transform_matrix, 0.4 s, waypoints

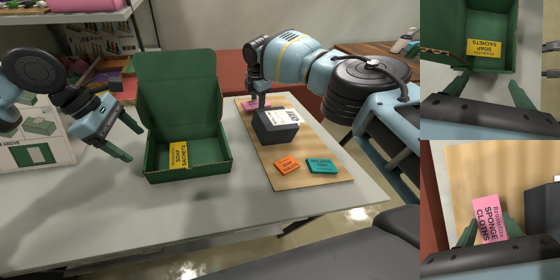R 707 -333 48, 1 -25 -97, -100 -6 1, 54. L 517 123 117, -9 -41 -91, -98 20 0, 86. Base. Head -13 48. Camera 217 -17 423, 65 -15 -75, -22 -98 0
right matrix: 0.062 -0.998 0.009 0.707 -0.966 -0.062 -0.252 -0.333 0.252 0.006 -0.968 0.048; gripper: 0.054
left matrix: -0.180 -0.980 -0.087 0.517 -0.889 0.200 -0.413 0.123 0.422 0.003 -0.907 0.117; gripper: 0.086
base: 0.000 0.000 0.000
head: -0.221 0.842

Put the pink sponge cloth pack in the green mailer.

right matrix: 0.063 -0.998 0.008 0.707 -0.966 -0.063 -0.251 -0.334 0.251 0.008 -0.968 0.112; gripper: 0.047
left matrix: -0.180 -0.980 -0.086 0.517 -0.889 0.200 -0.413 0.123 0.422 0.002 -0.907 0.117
